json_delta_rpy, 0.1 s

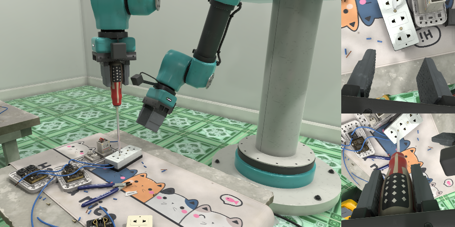R 720 -103 520, 0 0 -100, -96 26 0, 34. L 623 -101 380, 55 -4 -83, -23 -97 -10, 56. Camera 1073 484 660, -64 -70 -32, -74 67 1

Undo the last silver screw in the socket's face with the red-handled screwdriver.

{"right": {"position": {"x": 0.0, "y": 0.0, "z": -1.0}, "grip": 0.00}}
